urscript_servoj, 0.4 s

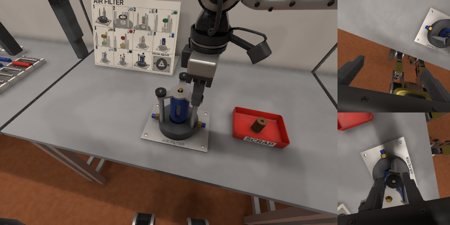R joints 110 23 -98 106 -72 86 5, 382 -43 182, 0 -1 -100, -97 25 0, 35. L joints -16 134 43 114 -44 89 -134, 331 229 314, 0 0 -100, 0 -100 0, 110. Torso joints 407. Base. Head 5 50. Camera 117 7 425, 64 6 -77, 9 -100 0
servoj([1.9265, 0.4087, -1.7023, 1.8440, -1.2557, 1.5034, 0.0831]) # right
rq_move(174) # right
servoj([-0.2722, 2.3330, 0.7444, 1.9901, -0.7669, 1.5503, -2.3352]) # left
rq_move(0) # left
set_torso([0.407])
set_base([0.000, 0.000, 0.0000])
set_head([0.0861, 0.8733])

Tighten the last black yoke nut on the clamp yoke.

rq_move(201) # right
set_base([0.000, 0.000, -0.0003])
set_head([0.0861, 0.8712])
